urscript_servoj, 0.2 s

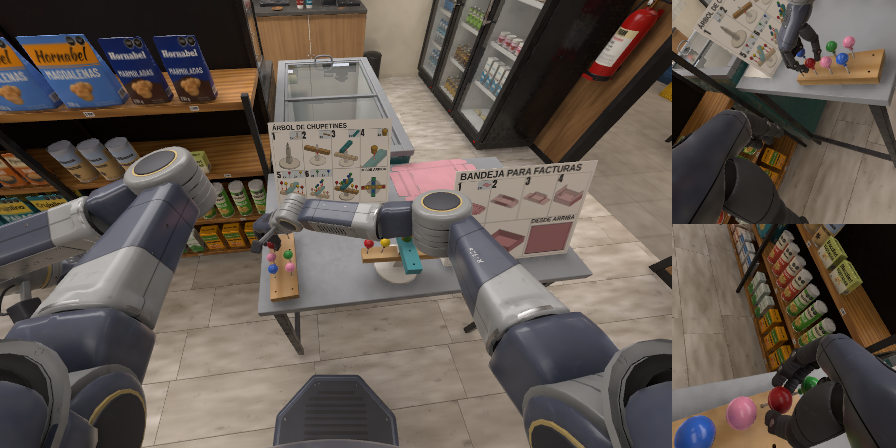R joints -10 71 -98 53 68 -36 18, 515 197 899, -1 0 -100, 57 82 0, 24, tips 15 27 124, 24 65 125, 6 67 125, -10 40 63, -22 39 57. L joints 10 85 98 101 -62 -113 -143, 335 439 1022, -1 0 -100, -84 55 0, 96, tips 15 12 123, 21 -106 124, 4 -106 125, -13 -107 122, -28 -104 102. Torso joints 668. Base. Head 0 52. Camera 110 2 1522, 61 0 -79, 0 -100 0
servoj([-0.1824, 1.2434, -1.7142, 0.9252, 1.1903, -0.6343, 0.3212]) # right
rq_move(193) # right
set_thumb([0.015, 0.027, 0.124]) # right
set_index([0.024, 0.065, 0.125]) # right
set_middle([0.006, 0.067, 0.125]) # right
set_ring([-0.010, 0.040, 0.063]) # right
set_little([-0.022, 0.039, 0.057]) # right
servoj([0.1799, 1.4856, 1.7119, 1.7693, -1.0832, -1.9774, -2.4881]) # left
rq_move(0) # left
set_thumb([0.015, 0.012, 0.123]) # left
set_index([0.021, -0.106, 0.124]) # left
set_middle([0.004, -0.106, 0.125]) # left
set_ring([-0.013, -0.107, 0.122]) # left
set_little([-0.028, -0.104, 0.102]) # left
set_torso([0.668])
set_base([0.000, 0.000, 0.0000])
set_head([0.0006, 0.9082])

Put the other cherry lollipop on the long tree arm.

servoj([-0.1889, 1.2413, -1.7106, 0.9127, 1.1965, -0.6325, 0.3113]) # right
rq_move(232) # right
set_thumb([0.015, 0.030, 0.124]) # right
set_index([0.023, 0.064, 0.126]) # right
set_middle([0.006, 0.065, 0.125]) # right
set_little([-0.021, 0.039, 0.056]) # right
set_base([0.000, 0.000, 0.0001])
